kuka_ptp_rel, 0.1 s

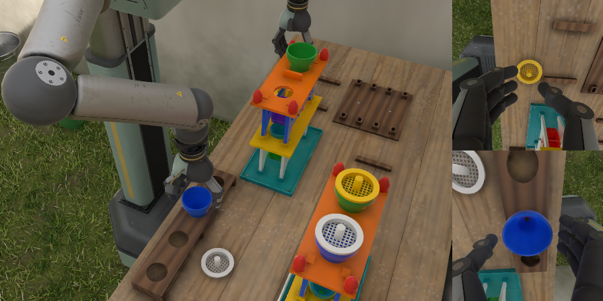R joints 84 71 -123 128 -59 -24 -39, 312 -330 88, -1 0 -100, -100 0 1, 88, tips 0 -54 145, 23 52 147, 0 52 147, -23 52 147. L joints 97 56 -125 135 -66 -17 -16, 330 257 146, -1 0 -100, 100 0 -1, 29, tips 0 24 145, 23 -22 147, 0 -22 147, -23 -22 146. Torso joints 772. Base. Camera 679 -890 943, -31 62 -72, 90 44 -1

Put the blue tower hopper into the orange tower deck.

R: PTP_REL {A1 -0.36, A2 -0.16, A3 -0.09, A4 -0.32, A5 0.44, A6 -0.16, A7 -0.27}
L: GRIP(28.7)
